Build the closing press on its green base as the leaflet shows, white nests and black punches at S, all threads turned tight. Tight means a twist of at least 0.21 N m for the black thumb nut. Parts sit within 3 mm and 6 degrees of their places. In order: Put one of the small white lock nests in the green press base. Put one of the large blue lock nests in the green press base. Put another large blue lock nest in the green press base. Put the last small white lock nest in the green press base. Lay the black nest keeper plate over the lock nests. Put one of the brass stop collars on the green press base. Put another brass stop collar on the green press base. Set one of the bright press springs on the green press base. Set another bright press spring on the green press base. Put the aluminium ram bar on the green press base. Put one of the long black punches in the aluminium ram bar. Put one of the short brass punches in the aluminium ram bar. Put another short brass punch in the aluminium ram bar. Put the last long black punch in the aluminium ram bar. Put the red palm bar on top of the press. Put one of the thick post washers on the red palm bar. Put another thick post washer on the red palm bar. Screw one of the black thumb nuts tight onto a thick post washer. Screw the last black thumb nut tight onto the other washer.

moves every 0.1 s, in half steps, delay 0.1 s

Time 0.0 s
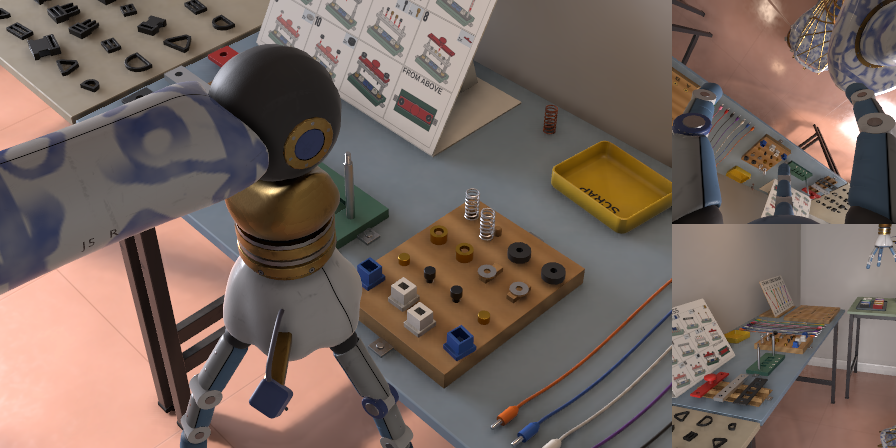C542 R488649372500600499419500558142t500418647i571541647m429541647e421591326

hold
B502502499
B506507497
B512514495
B518521493
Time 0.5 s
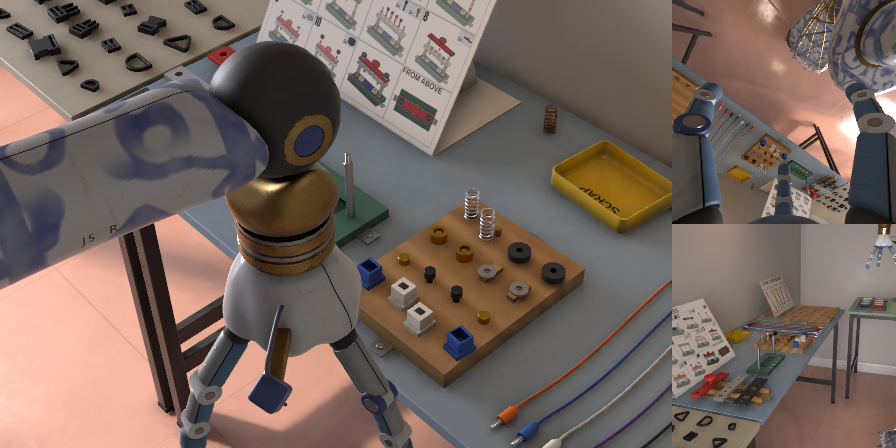C542 R488649374500600500419500559142t500418647i571541647m429541647e420591330

B524528490
B529534487
B534539485
B539544484
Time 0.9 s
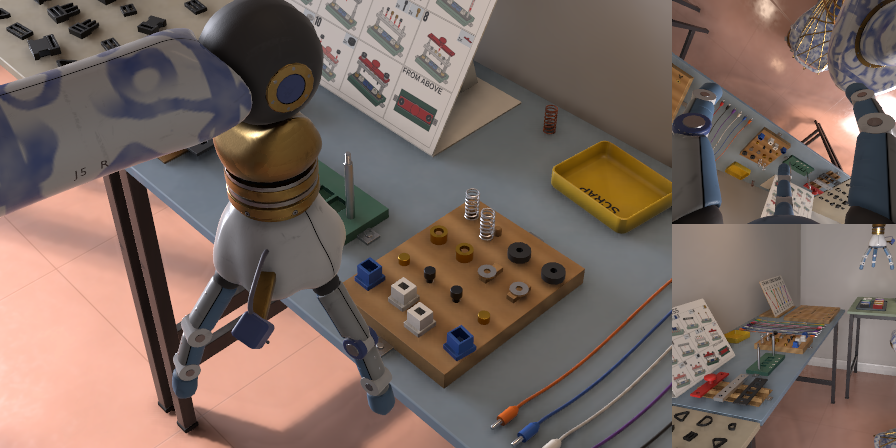C542 R485649389500600500421500561142t500418647i571541647m429541647e415591347

B542548483
B544551482
B546552481
B548554480
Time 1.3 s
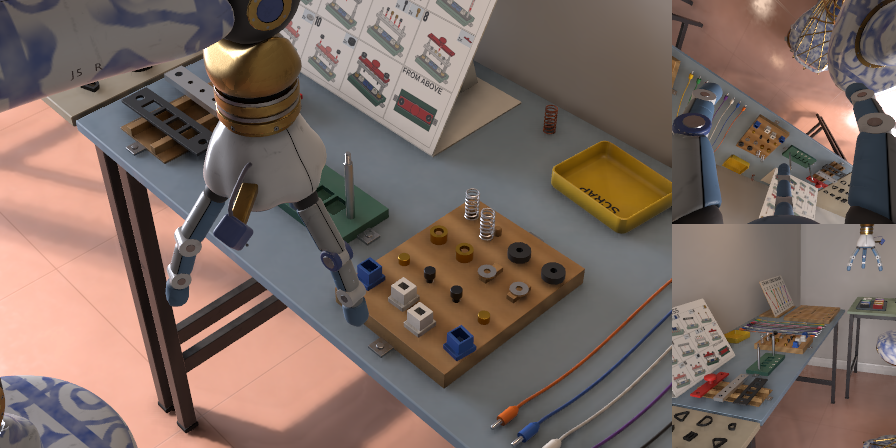C542 R482649410500600500424500565142t500418647i571541647m429541647e411591367

B548554480
B547553480
B544550481
B542548482
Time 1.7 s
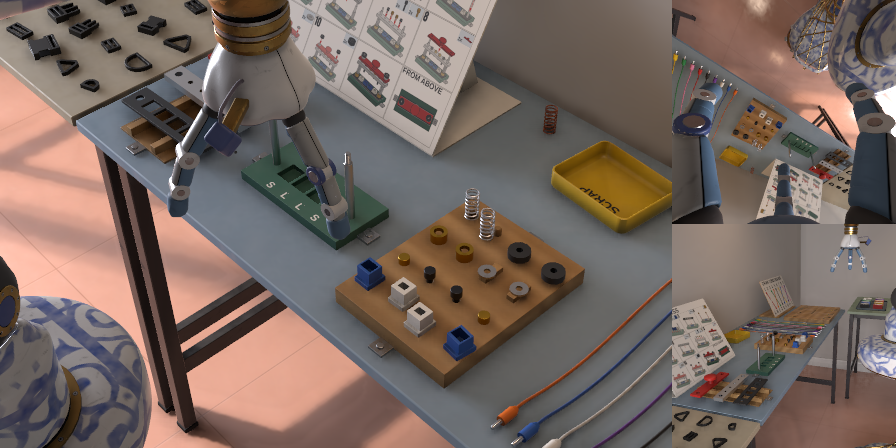C542 R480649435500600499428500569142t500418647i571541647m429541647e407591396

B539545484
B535540486
B530534488
B524528490
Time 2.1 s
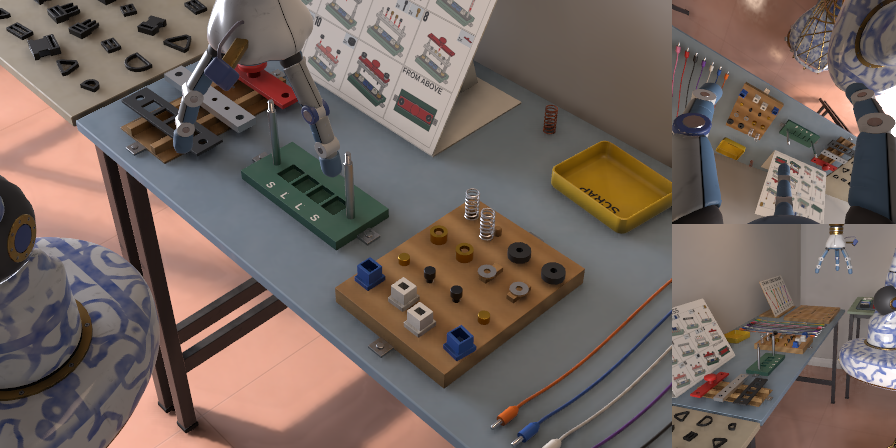C542 R479649457500600499431500573142t500418647i571541647m429541647e404591425

B518522492
B512515494
B507507497
hold
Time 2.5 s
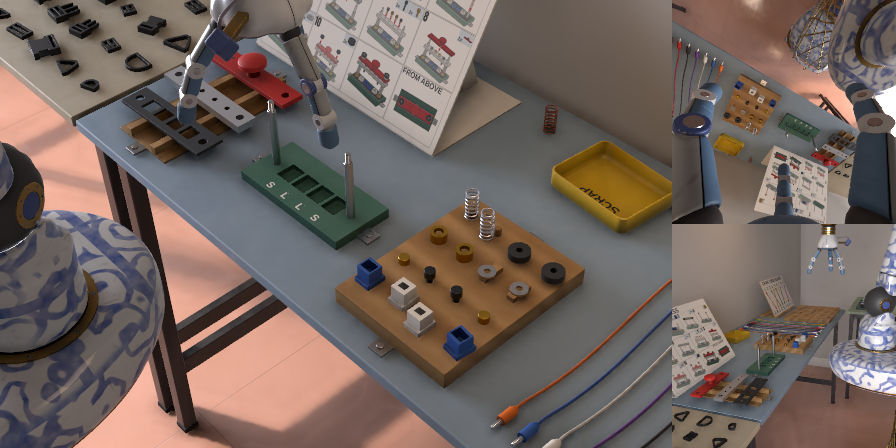C542 R479649464500600499433500574142t500418647i571541647m429541647e403591434

hold
hold
hold
hold
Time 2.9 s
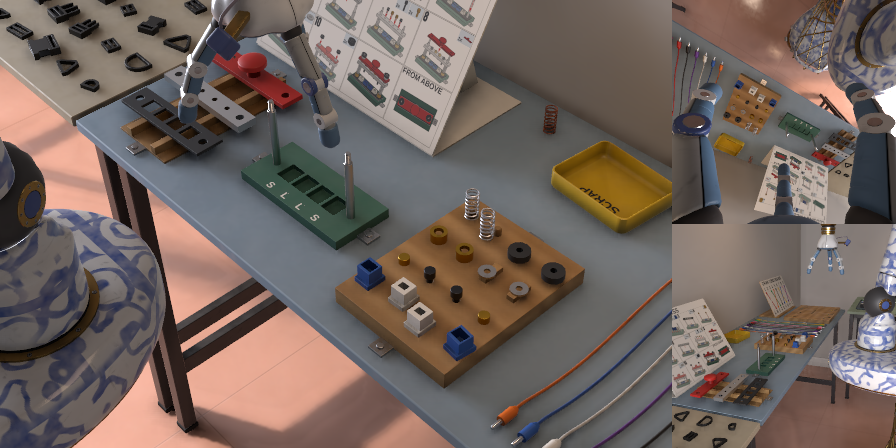C542 R479649464500600499433500574142t500418647i571541647m429541647e403591434

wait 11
Rt500504500i497498500m503498500
R500500500500502500500t500509500i492495500m508495500
Rt500512500i490494500m510494500
Rt500510500i491495500m509495500
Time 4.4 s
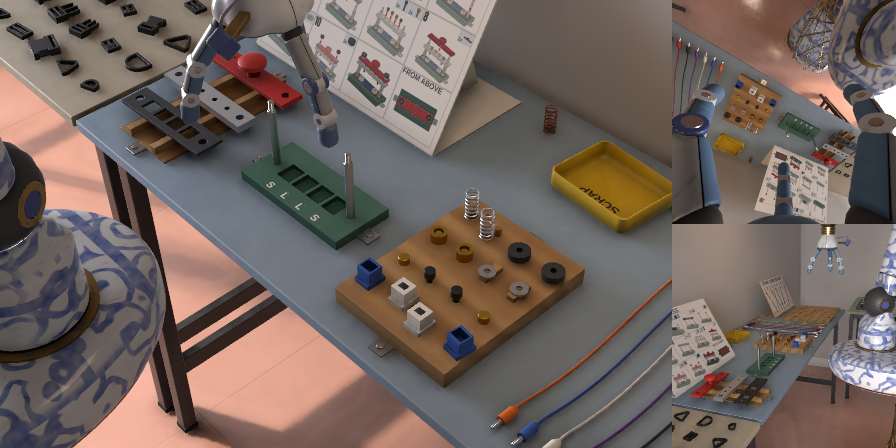C542 R479649464500600499433500574139t500423647i567539647m433539647e403591434

Rt500507500i491495500m509495500
Rt500505500i491495500m509495500
Rt500505500i491495500m509495500
R502500502500502500500t500506500i491495500m509495500
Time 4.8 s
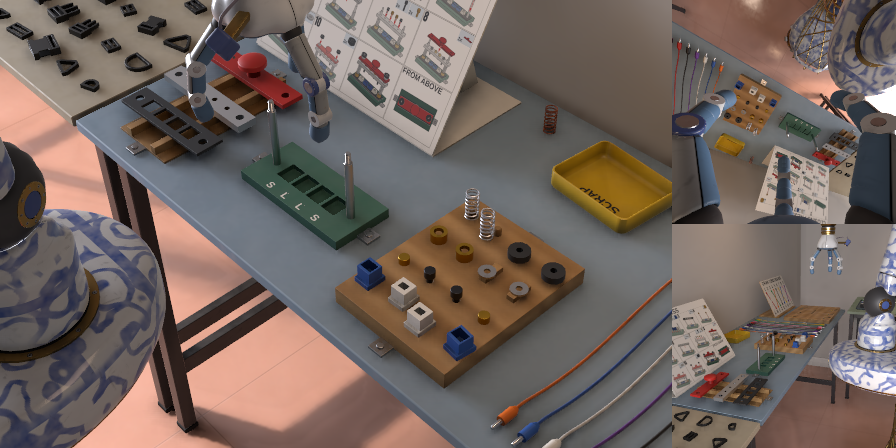C542 R479649464500600499433500575113t500434647i555532647m445532647e403591434

R506500506498508498500t500507500i491495500m509495500
R515502517496520494500t500508500i490495500m509495500e498492530
R524508529495534490500t500508500i490494499m510494499e499488552
R538520540493548488500t500508500i490494495m510494495e508486571
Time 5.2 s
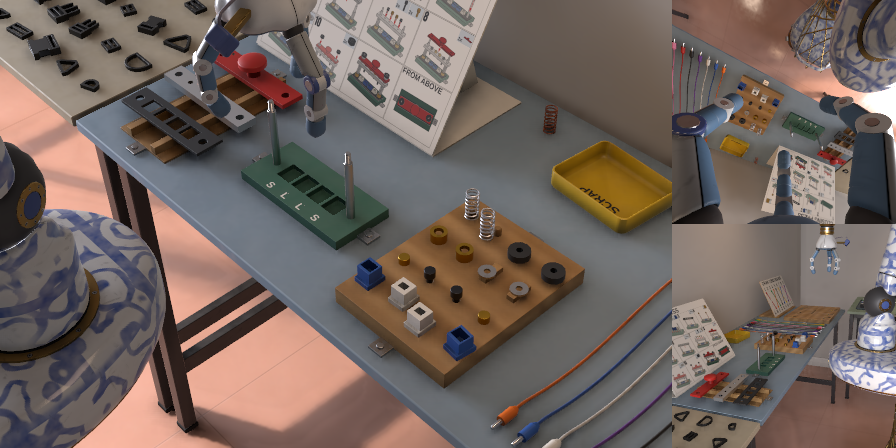C542 R480649465502600498439502579091t500442647i545526647m455526647e403591437

R550538545493560486500t500508499i490494490m510494491e522486583
R562558547495568486500t500508500i489494487m511494487e537492588
R570580544499574488500t500510495i490494490m510494490e557500587
R574602538503578490500t500512491i496498495m504498494e576508578
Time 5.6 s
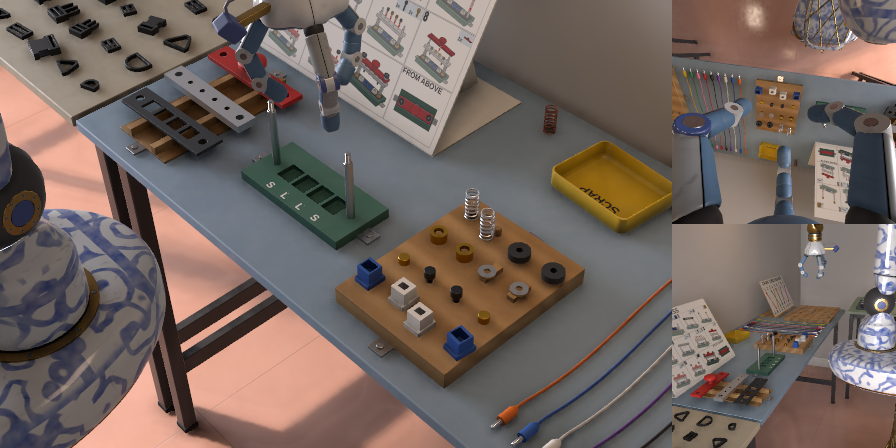C542 R492659475509599490483512598060t500453647i529517636m471517636e412588459

R571620528508580494500t500512488i497498498m503498498e589516561
R561630519512578497500t500512491i498499500m502499500e596524541
R551628511514574501500t500508498i496497498m504498498e595528519
R538618504516568501500t500506501i487493493m513493493e586530503
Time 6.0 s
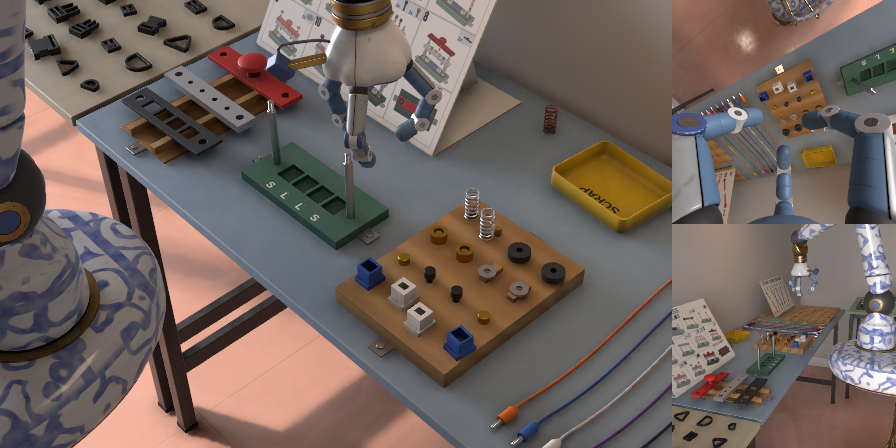C542 R505681480506599490533508594045t500467635i525515633m474515633e427591468

R526598501516558503500t500495502i499500500m501500500e569526492
R516574501514544503500t500499497e553522489
R510544503510526501500t500500497i506503504e531514490
R504520502504512498500t500503497e512506493
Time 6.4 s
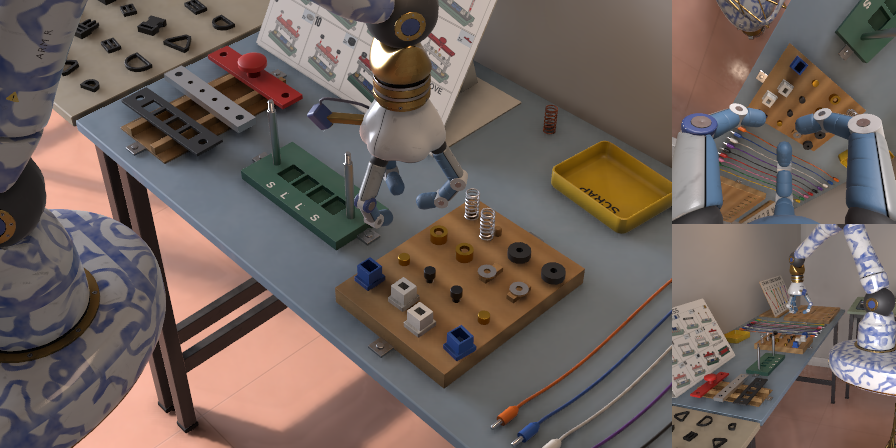C542 R511704481499600499571501571038t500469634i522513632m478513632e444598467

Rt500502499
hold
Rt500501500
R500500498
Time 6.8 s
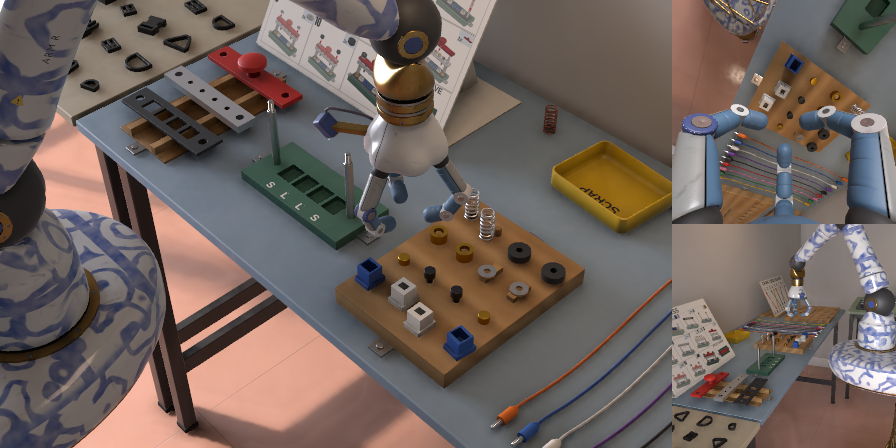C542 R511705482500600500573500569039t500472633i523513633m477514632e444598467

R500510498
R500524500
R500548500
R500570500
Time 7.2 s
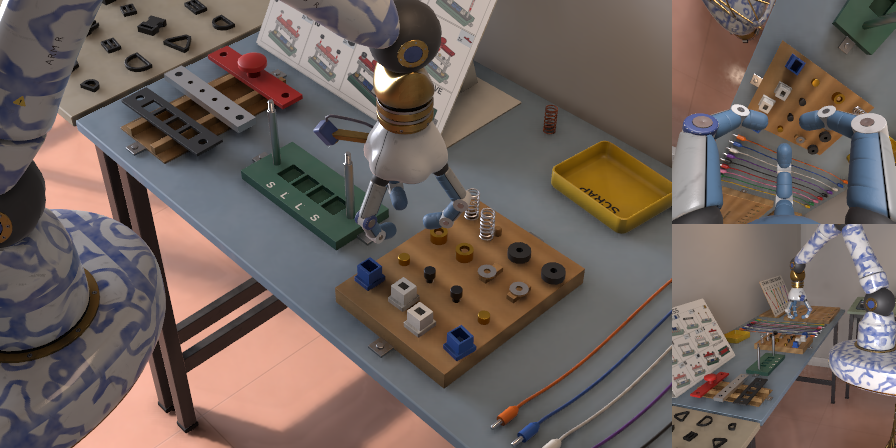C542 R511709482500600500573500569038t500472633i523513633m477514632e445599467

R500576500
R500566500502500500500
R500548500
R500530500
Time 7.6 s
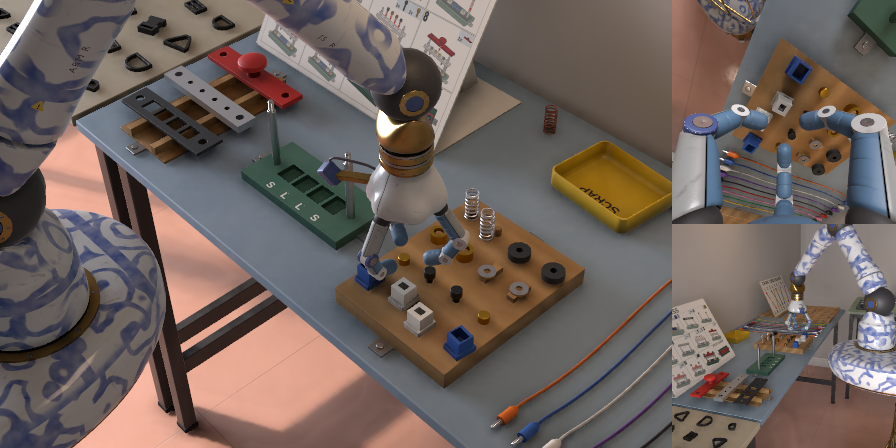C542 R511724482500600500573500569038t500472633i523513633m477514632e453604468

R498514500
hold
hold
hold
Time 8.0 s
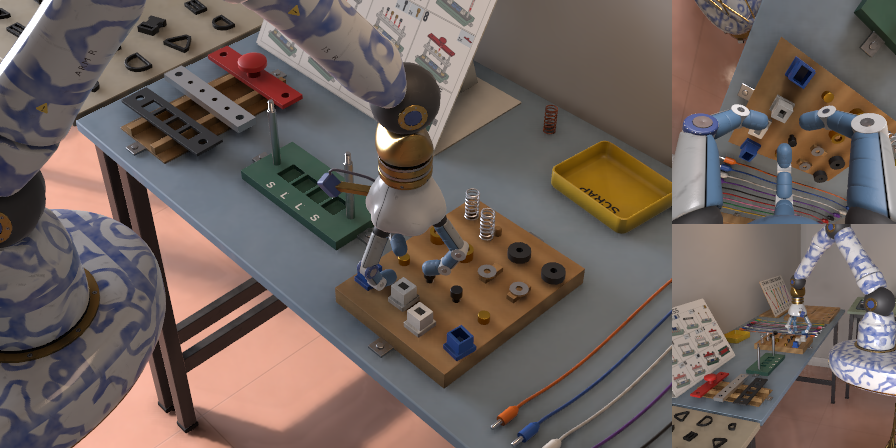C542 R511726482500600501573500569038t500472633i523513633m477514632e455605469

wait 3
R500510500
R498522500
R498530500
R500530500498502500500
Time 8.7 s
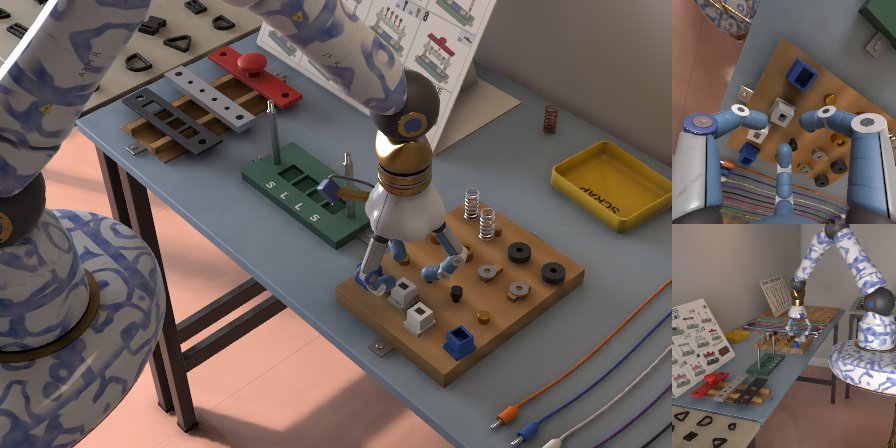C542 R511730482500600501573500569038t500472633i523513633m477514632e457606469

R500526498
R500518500500500500500
R500508500
hold
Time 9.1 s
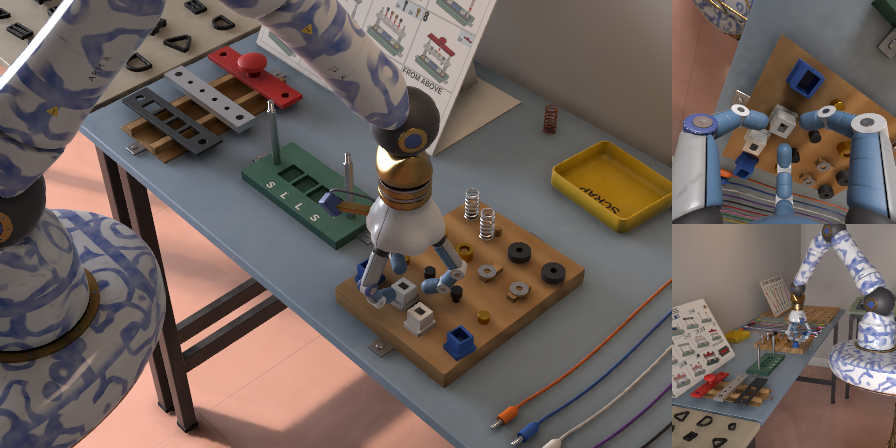C542 R511734481500600500573500568038t500472633i523513633m477514632e460609470

hold
Rt500503500i497499500m502498500
Rt500505500i495498500m504497500
Rt500505500i495497500
Rt500504500i496497500m504498500
Rt500503500i496497500m504498500
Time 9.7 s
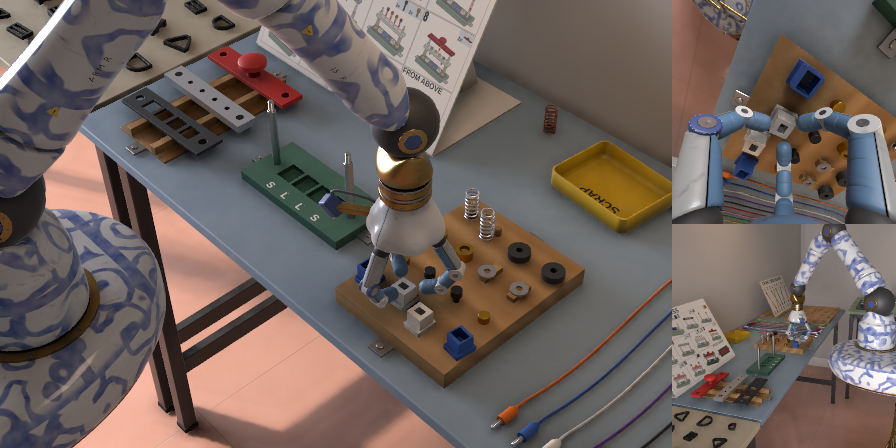C542 R511734482500600500573500568030t500477633i520512633m480512632e460609470

Rt500503500m504498500
Rt500501500i499500500m501500500
Rt500502498i495497497m504498498
hold
Rt500503498i494497497m505497497
Ri495498498m504497498
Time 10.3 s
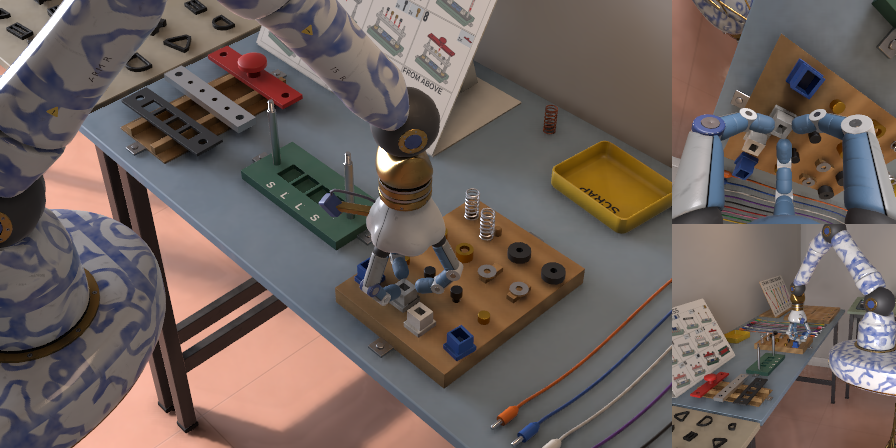C542 R511734482500600500573500568022t500480632i516509632m483510632e460609470

Rm505497498
Rt500503499i494497497m506497497
R500498500t500504498i493497496m507496496
R498484500t500505498
R498464506i492496495m508495495
R489444523t500506497i491496495m509495495
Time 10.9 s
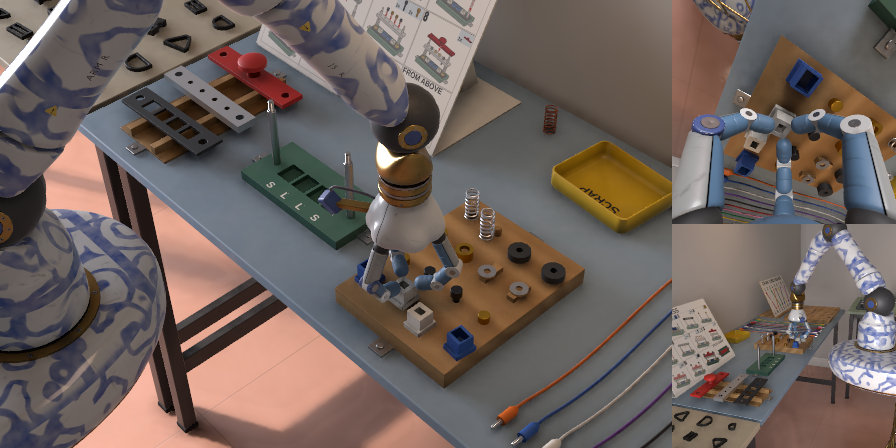C542 R511731482500600500573500568022t500480632i515508632m483510632e458607470

R479432547
R470432568t500505497i492496495m508495495
R463440582500502500500i493497495m507496495
R461446590t500504498i494497496m506496496
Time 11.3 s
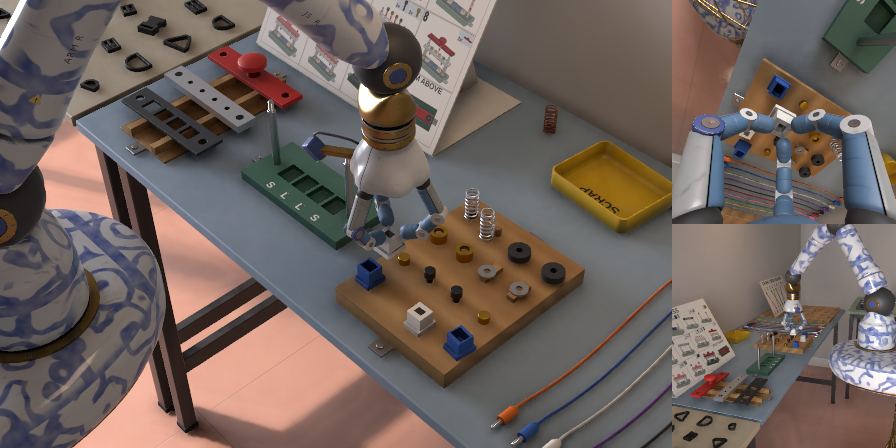C542 R505717495500600500573500568022t500480632i515508633m483509632e447601473

R459448592
R459450592t500503498
R459456592502502502500i495498497m505497497
R459472592
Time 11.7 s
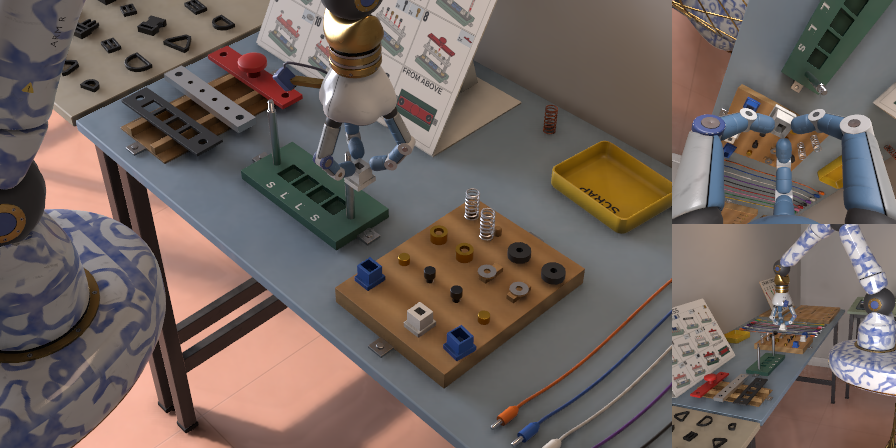C542 R497708512500600500574500567022t500480633i515508632m483509632e441598477

R461492588
R470522568
R482548545
R491576522500502500500
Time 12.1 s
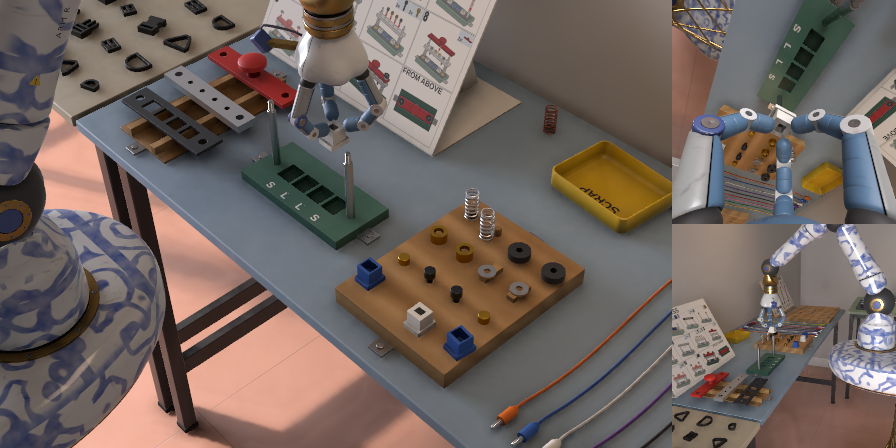C542 R490710529500600500574500567022t500480632i515508632m483509632e440600485

R496596508
R500596500
R502584498
R500558498
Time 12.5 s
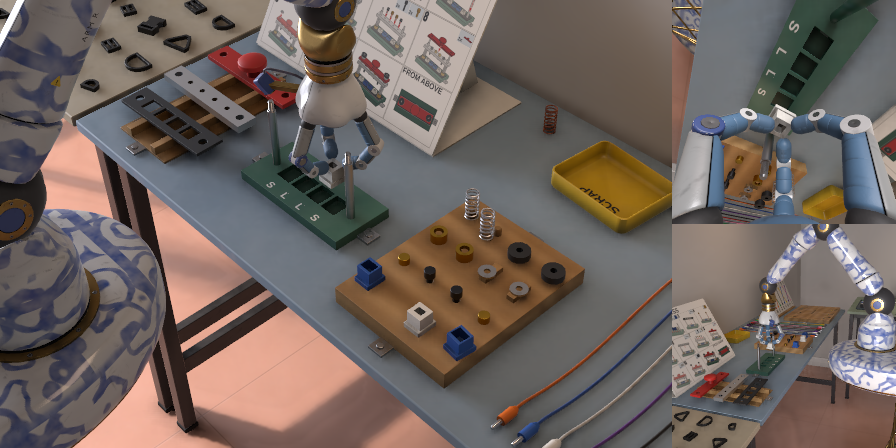C542 R489727530499600499575501566022t500480632i515508632m483509632e446606491

R498532500
R500512500
R500504498
hold
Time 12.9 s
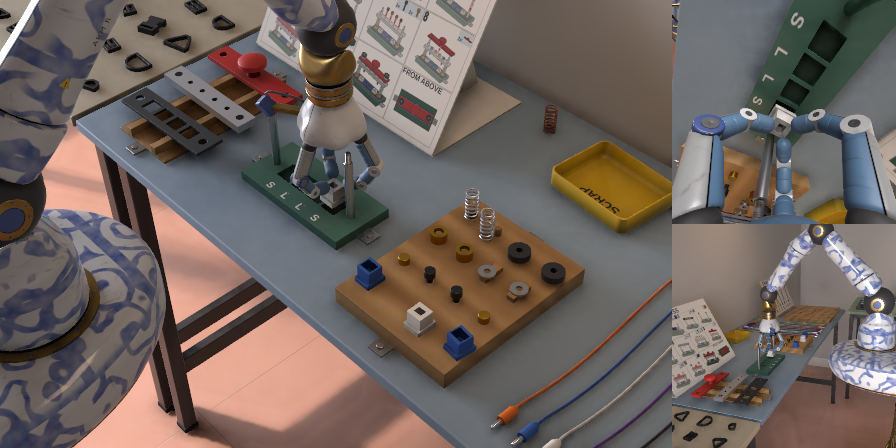C542 R489734530500600500575500566022t500480632i515508632m483509632e449610494

hold
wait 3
R500500502500498500500
R500504502
R502508502498496500500
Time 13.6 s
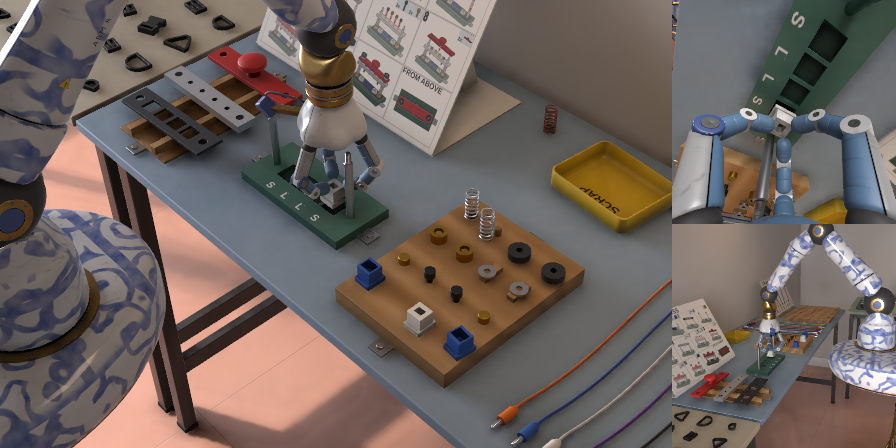C542 R489734530500600500574500567022t500480632i515508632m483509632e450610494

R502510502
R500510502498496502500
R500508500
R500508498500500500500
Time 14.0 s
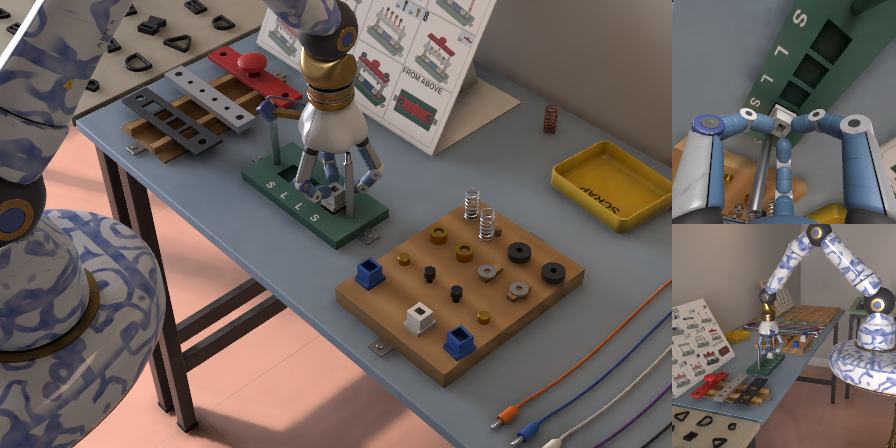C542 R489736530499600498573502569022t500480632i515508632m483509632e451612495

R500508500m505496496
R500508500
R500510500
hold
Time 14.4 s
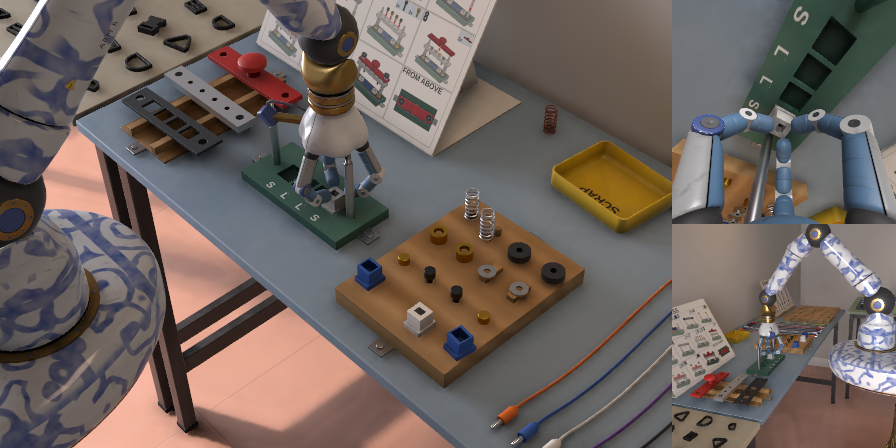C542 R489738530499600498573501568022t500479632i515508632m483509632e452612496

R500504500t500504498m506496496
Ri494497497
hold
hold
Rt500502499i497499498m503498498
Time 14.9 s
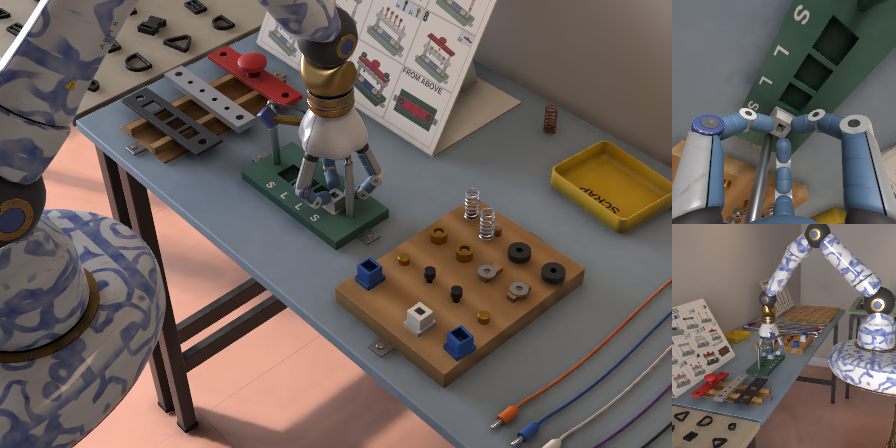C542 R489738530500600498573501568022t500479632i515508633m483509632e451612496

Rt500501500i500500499m501500500
Rt500499500i501501500m499501500
Rt500498500i502501500m498501500
Rt500497500i503501500m497501500
